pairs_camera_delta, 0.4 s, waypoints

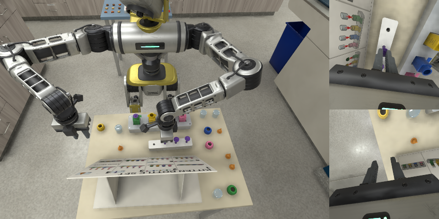R -326 102 697, -2 59 81, 100 -6 7, 34. L 2 127 770, -2 59 81, -9 -80 59, 8. Base. Camera 1614, 2 -59 -81

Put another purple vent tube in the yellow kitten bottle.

R: position x=+0 y=+0 z=+0 | L: position x=-5 y=-37 z=-36 rotation rx=-0.1 ry=+0.0 rz=+0.0 grip=-8 | base forward=+0 left=+0 turn_left=+0.0
